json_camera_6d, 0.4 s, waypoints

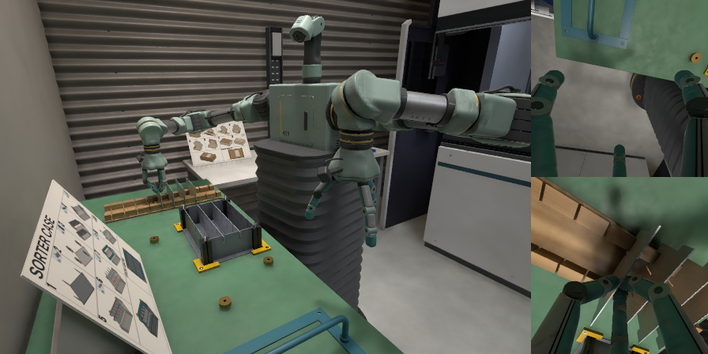R -428 48 1153, 3 95 31, 88 -17 44, 0, tips 0 -10 146, 6 4 146, -5 3 146. L 172 85 587, 3 95 32, -94 -8 33, 142, tips 0 82 147, 71 -41 147, -71 -41 147. Base. Camera 472, -3 -95 -32
{"right": {"position": [-0.428, 0.048, 1.153], "rotation": [-0.475, -0.263, 0.840, 0.879, -0.171, 0.444], "gripper": 0.000, "thumb": [0.000, -0.010, 0.146], "index": [0.006, 0.004, 0.146], "middle": [-0.005, 0.003, 0.146]}, "left": {"position": [0.172, 0.085, 0.587], "rotation": [-0.339, 0.308, -0.889, -0.940, -0.085, 0.329], "gripper": 0.142, "thumb": [0.000, 0.082, 0.147], "index": [0.071, -0.041, 0.147], "middle": [-0.071, -0.041, 0.147]}, "base": [0.000, 0.000, 0.000]}

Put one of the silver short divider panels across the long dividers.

{"right": {"position": [-0.428, 0.039, 1.150], "rotation": [-0.475, -0.262, 0.840, 0.880, -0.170, 0.444], "gripper": 0.010, "thumb": [0.000, 0.007, 0.136], "index": [-0.014, -0.008, 0.130], "middle": [0.014, -0.008, 0.131]}, "left": {"position": [0.172, 0.085, 0.587], "rotation": [-0.339, 0.308, -0.889, -0.941, -0.085, 0.329], "gripper": 0.142, "thumb": [0.000, 0.082, 0.147], "index": [0.071, -0.041, 0.147], "middle": [-0.071, -0.041, 0.147]}, "base": [0.000, 0.000, 0.000]}
